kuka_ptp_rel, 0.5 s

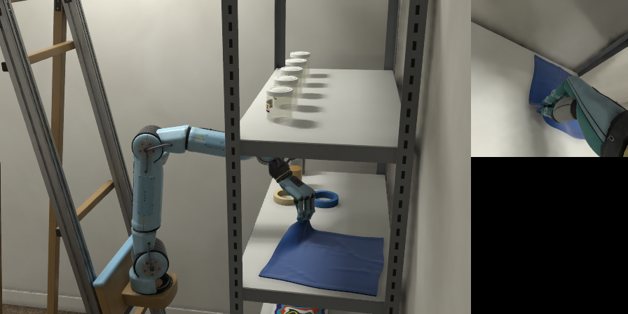R joints -26 -1 -19 101 -30 46 46, 812 -62 1011, 10 -5 -99, 90 -42 11, 0, tips 15 36 126, 22 52 126, 3 50 126, -12 47 122, -28 49 110. Torso joints 344. Camera 941 -1700 1815, -20 92 -34, 98 20 -2

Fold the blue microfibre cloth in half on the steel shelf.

PTP_REL {A1 4.11, A2 3.27, A3 -2.85, A4 -5.17, A5 22.03, A6 -12.92, A7 -31.80}
SET_thumb({thumb_x -0.6, thumb_y 1.2, thumb_z -0.9})
SET_index({index_x -0.6, index_y -0.7, index_z -1.2})
